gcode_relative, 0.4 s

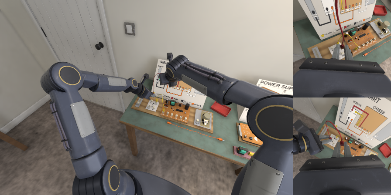R 584 113 306, 54 22 -81, 53 -84 13, 11. L 604 201 162, 59 -40 -71, -53 -85 4, 15. Base. Camera 48 30 735, 65 25 -72, 36 -93 0

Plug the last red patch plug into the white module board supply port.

T1 G91 G1 X31.1 Y-25.3 Z-83.5 A8.2 B-3.1 C-4.2 S0.0
T2 G91 G1 X34.8 Y20.8 Z-32.1 A1.3 B-0.8 C5.1 S0.0
